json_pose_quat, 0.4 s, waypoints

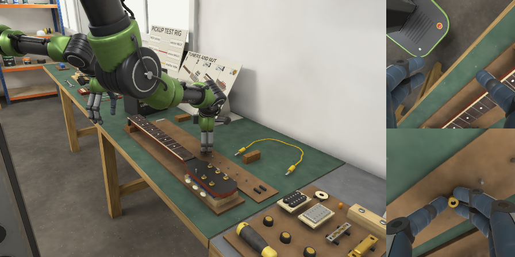R 521 11 23, 0 0 -100, -45 -89 0, 7, tips 0 -12 145, 12 12 146, -12 12 146. L 223 187 150, 1 0 -100, 79 62 0, 65, tips 0 42 145, 12 -41 147, -12 -41 147. Base. Camera 13 -708 505, 49 77 -42, 85 -53 2
{"right": {"position": [0.521, 0.011, 0.023], "rotation": [0.000, 0.973, -0.233, -0.001], "gripper": 0.007, "thumb": [0.000, -0.012, 0.145], "index": [0.012, 0.012, 0.146], "middle": [-0.012, 0.012, 0.146]}, "left": {"position": [0.223, 0.187, 0.150], "rotation": [0.003, 0.437, 0.900, 0.000], "gripper": 0.065, "thumb": [0.000, 0.042, 0.145], "index": [0.012, -0.041, 0.147], "middle": [-0.012, -0.041, 0.147]}, "base": [0.000, 0.000, 0.000]}

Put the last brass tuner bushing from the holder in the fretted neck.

{"right": {"position": [0.515, 0.004, 0.071], "gripper": 0.005, "thumb": [0.000, -0.011, 0.144], "index": [0.012, 0.011, 0.147], "middle": [-0.012, 0.011, 0.146]}, "left": {"gripper": 0.066}}
